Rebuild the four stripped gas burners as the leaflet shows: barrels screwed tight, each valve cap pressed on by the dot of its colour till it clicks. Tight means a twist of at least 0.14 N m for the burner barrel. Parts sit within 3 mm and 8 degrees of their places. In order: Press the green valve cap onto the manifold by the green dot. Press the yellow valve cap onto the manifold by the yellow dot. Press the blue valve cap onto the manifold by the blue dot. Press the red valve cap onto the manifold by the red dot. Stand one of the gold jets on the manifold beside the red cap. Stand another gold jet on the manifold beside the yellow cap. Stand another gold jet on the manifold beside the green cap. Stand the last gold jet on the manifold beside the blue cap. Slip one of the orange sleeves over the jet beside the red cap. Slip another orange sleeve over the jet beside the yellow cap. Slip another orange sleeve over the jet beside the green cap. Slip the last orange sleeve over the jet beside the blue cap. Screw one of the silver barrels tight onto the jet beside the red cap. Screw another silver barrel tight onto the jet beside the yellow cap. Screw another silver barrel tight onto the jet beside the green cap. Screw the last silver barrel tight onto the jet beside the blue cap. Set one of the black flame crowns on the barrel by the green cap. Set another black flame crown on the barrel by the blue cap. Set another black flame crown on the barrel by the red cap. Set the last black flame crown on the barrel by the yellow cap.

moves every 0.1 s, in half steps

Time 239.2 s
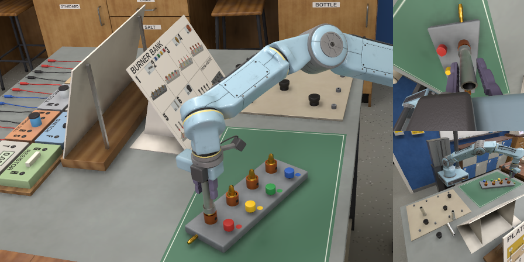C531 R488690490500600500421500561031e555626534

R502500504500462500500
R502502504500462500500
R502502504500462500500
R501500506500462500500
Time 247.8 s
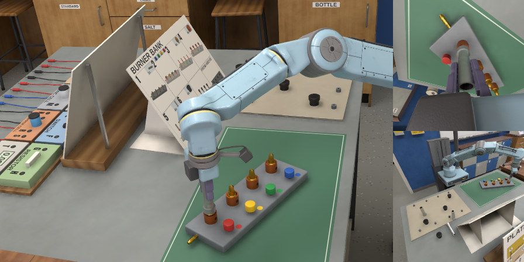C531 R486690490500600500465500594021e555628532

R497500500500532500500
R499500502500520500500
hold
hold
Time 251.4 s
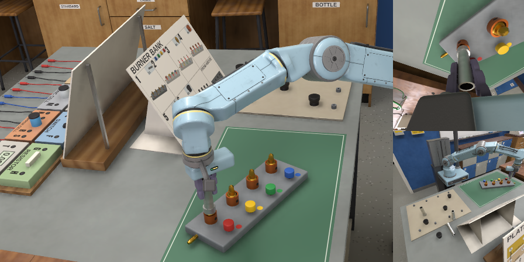C531 R482690492500600500590500544021e555629528

R501500506500534500500
R501500506500532500500
R501500506500520500500
hold
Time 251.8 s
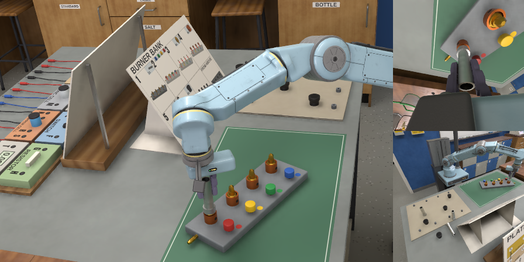C531 R482690492500600500597500523021e555628527

hold
R502502504500514500500
R502502504500528500500
R501502506500532500500
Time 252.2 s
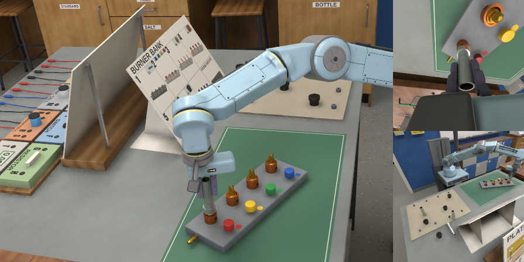C531 R482690493500600500600500509021e556628527

R501502506500534500500
R501502506500534500500
R501502506500532500500
R500500503500518500500
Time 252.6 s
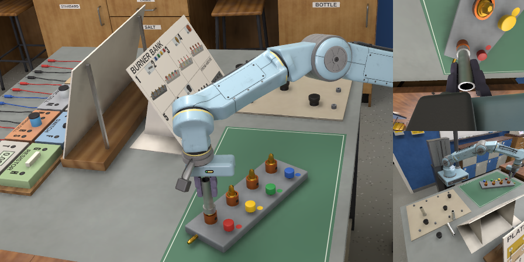C531 R482690493500600500599500487021e556628527

R500500503500506500500
hold
hold
R500500503500514500500
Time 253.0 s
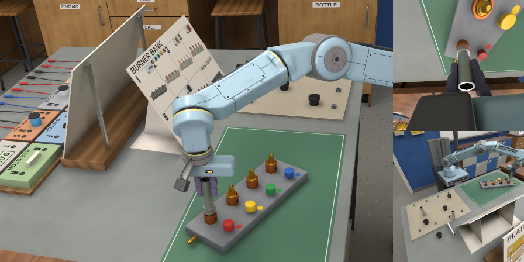C531 R482690493500600500599500484021e556628527

R502500504500528500500
R502500504500532500500
R502500504500534500500e499498504
R502500504500534500500
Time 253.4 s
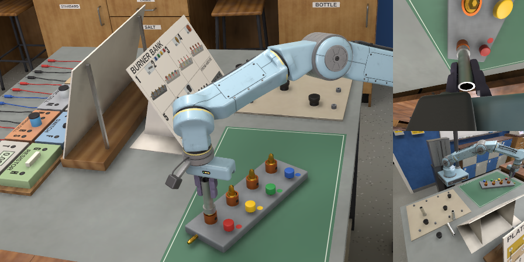C531 R483690494500600500591500458021e556627527

R502500504500530500500
R502500504500520500500
hold
hold
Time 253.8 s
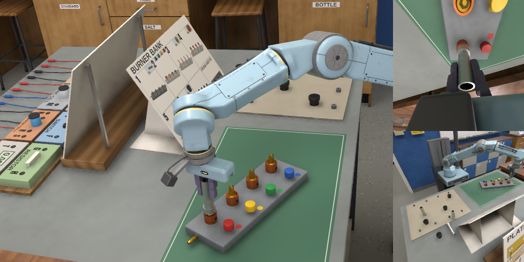C531 R483690494500600500585500447021e557626527

R500500503500514500500
R502500504500528500500
R502500504500532500500
R503500502500534500500
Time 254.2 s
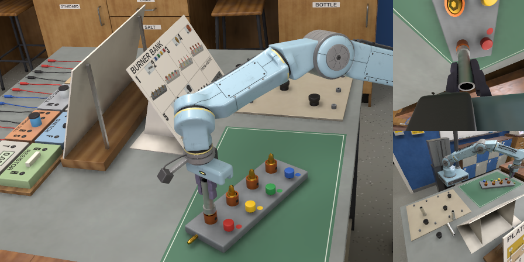C531 R483690495500600500573500431021e557626527

R503502502500534500500
R503502502500532500500
R503502502500520500500
hold
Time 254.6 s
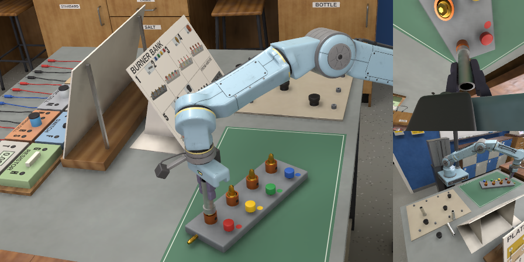C531 R484690495500600500558500419021e558625526

hold
R503502502500512500500
R505502503500528500500
R505502503500532500500
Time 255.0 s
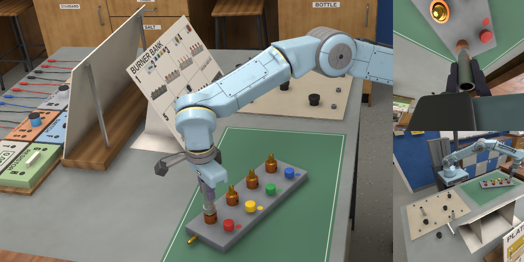C531 R484690495500600500546500411021e558624526

R504502501500534500500
R503502502500534500500
R503502502500532500500
R503502502500520500500
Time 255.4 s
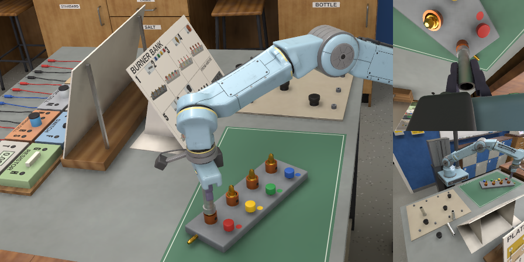C531 R484690495500600500524500403021e559623525

hold
hold
R502502501500498500515
R502502501500498500510
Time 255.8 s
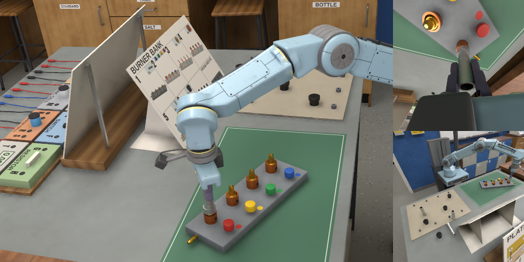C531 R485690496500600500523500403025e559623524

hold
R500498500
R500498500500498500500
R498500503500492500500
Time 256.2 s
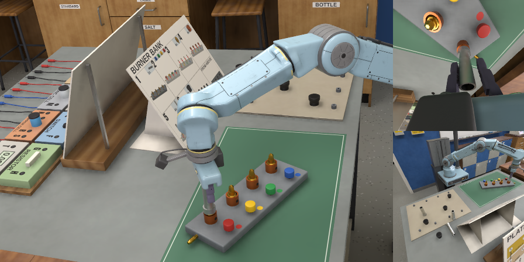C531 R485690496500600500524500403031e559623525

R497500505500484500500
R495500504500474500500
R494498498500464500500
R495500497500462500500
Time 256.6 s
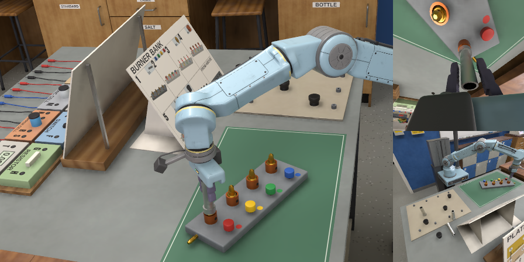C531 R484690496500600500545500411031e558624525

R497500498500462500500e493510510
R497500498500462500500e493510510
R497500498500462500500
R497500498500462500500
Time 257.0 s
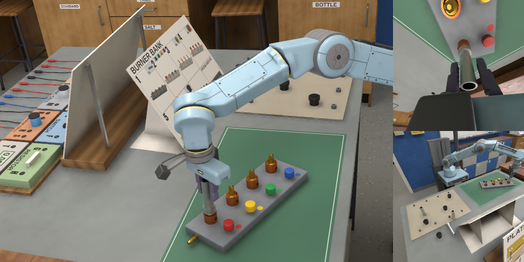C531 R483690496500600500566500425031e557625527

R497500498500462500500
R495502497500462500500
R498500496500462500500
R498500496500462500500
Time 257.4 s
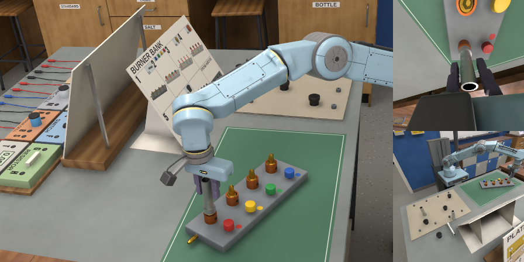C531 R482690495500600500587500451031e556627527

R498500496500462500500
R498500496501462498500
R498500496501462498500
R499500494500462500500
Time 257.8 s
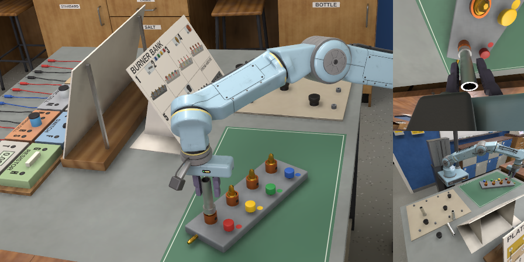C531 R482690494500600500598500478031e556629527

R499500494500462500500
R499500494500464500500
R499500494500462500500
R501500496500462500500
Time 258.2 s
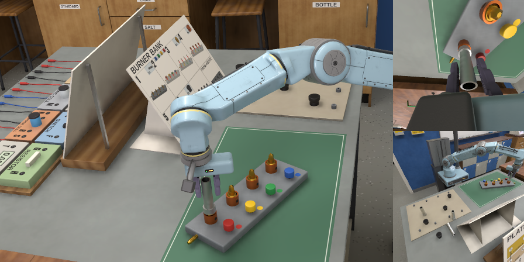C531 R482690493500600500600500507031e555630526

R501500496500462500500
R501500496500462500500
R501500496500462500500
R502500494500462500500
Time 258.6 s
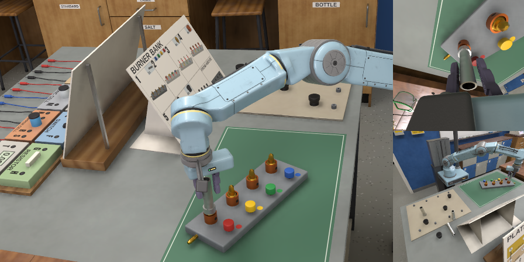C531 R482690492500600500593500536031e555630526

R502502494500464500500
R502502497500464500500
R502500497500462500500
R502498497500462500500e497500508
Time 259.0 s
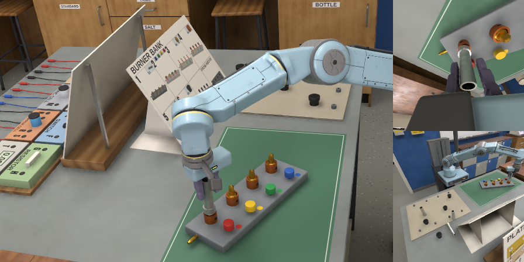C531 R482690491500600500579500561031e555630527

R502500497500462500500
R502502497500462500500
R503502495500462500500
R504500498500462500500
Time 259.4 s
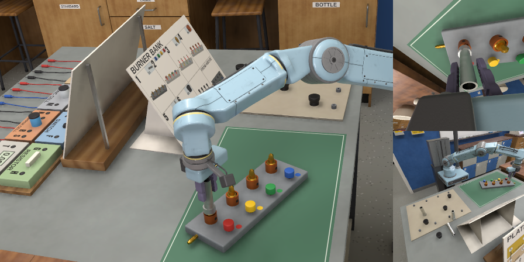C531 R483690490500600500558500581031e555630528

R503500500500462500500
R504498498500462500500
R505500496500462500500
R504500498500462500500
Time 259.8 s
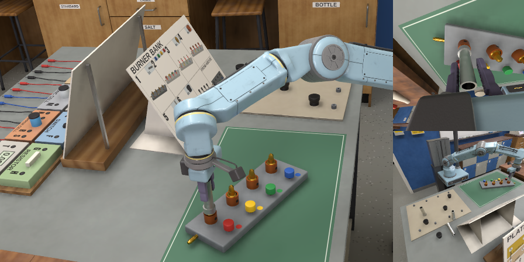C531 R484690490500600500532500595031e555629528

R503500500500464500500
R503500500500464500500
R504500501500462500500
R506500499500462500500
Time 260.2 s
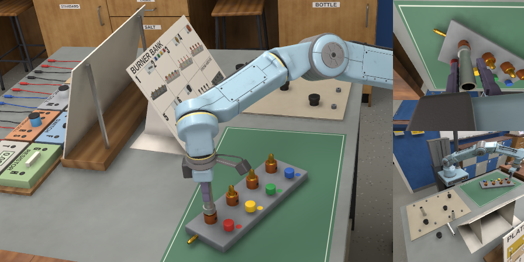C531 R485690490500600500503500600031e555629529

R506498499500462500500
R504498501500462500500
R504500501500462500500
R504500501500462500500
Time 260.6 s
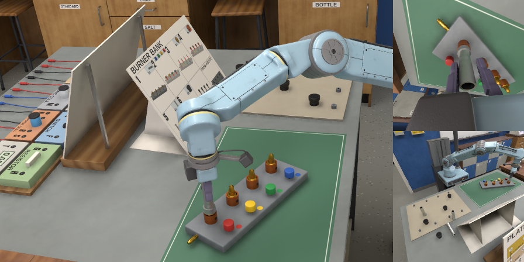C531 R485690490500600500478500597031e555628531

R504500501500462500500e498500513
R503500502500464500500
R503500502500464500500
R504498501500462500500
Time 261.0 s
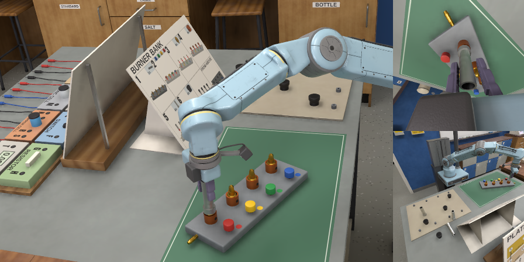C531 R487690490500600500448500585031e555627533

R506500502500462500500
R503500502500462500500
R503498502500462500500
R503500502500462500500
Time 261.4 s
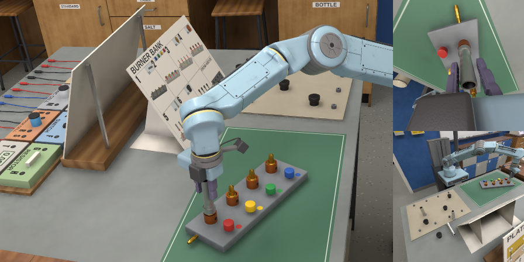C531 R487690490500600500428500569031e555627534

R502502504500462500500
R502502504500462500500
R502500504500462500500
R502500504499462502500
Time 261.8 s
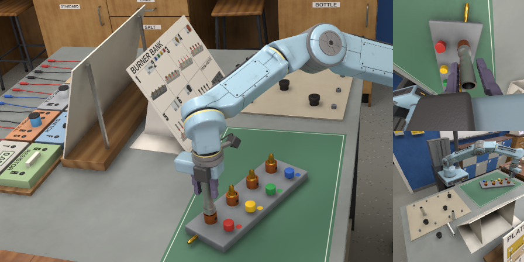C531 R488690491500600500411500545031e555626536

R502500504500462500500
R504500505500462500500
R502500504500462500500
R501500506500462500500
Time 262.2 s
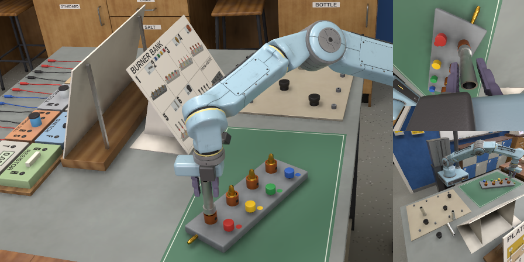C531 R488690492500600500402500518031e555625537

R499500504500462500500e496504512
R501500506500462500500
R501500506500464500500
R501500506500462500500
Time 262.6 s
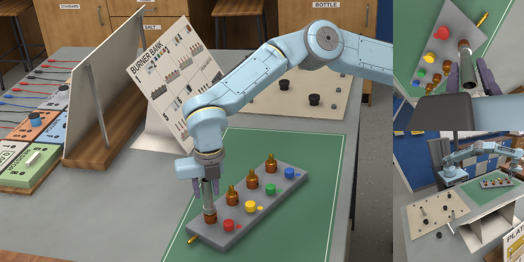C531 R489690493500600500401500485031e554626539

R499500504500462500500
R499500504500462500500
R499500504500462500500
R499500504500462500500
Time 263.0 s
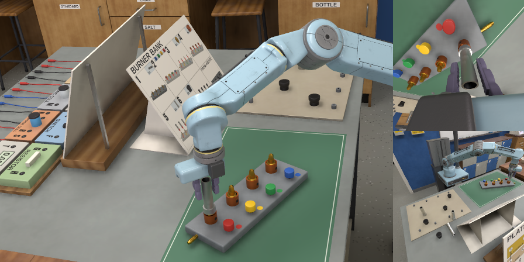C531 R488690494500600500408500460031e554626541

R497500505500462500500
R497500505500462500500
R497500505500464500500
R498500503500462500500
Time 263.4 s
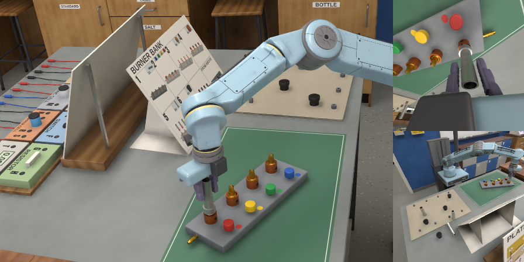C531 R488690495500600500424500435031e554626542

R494500501500462500500
R493500500500462500500
R494500498500464500500
R498500499500478500500
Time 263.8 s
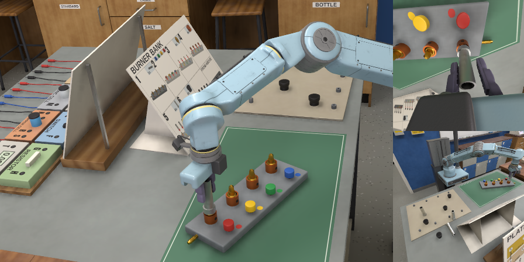C531 R487690495499600500447500415031e553628541

Re497508505
hold
R499502502500500500481
hold
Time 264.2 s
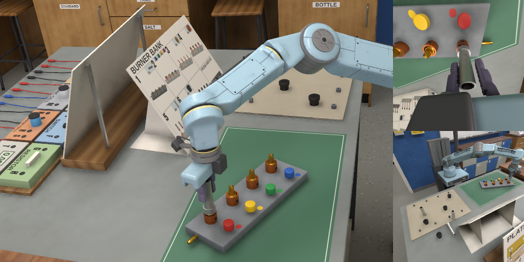C531 R487690495500600500448500415029e553629542

hold
hold
hold
hold
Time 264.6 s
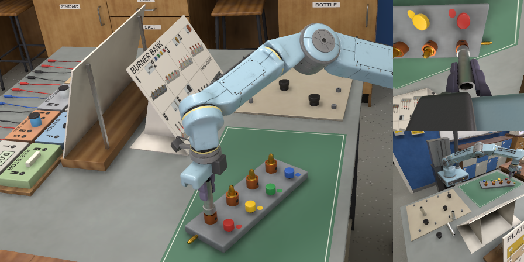C531 R487690495500600500448500415021e553629542

R502500501500516500500
R503500500500530500500
R503500500500534500500
R503500500500536500500
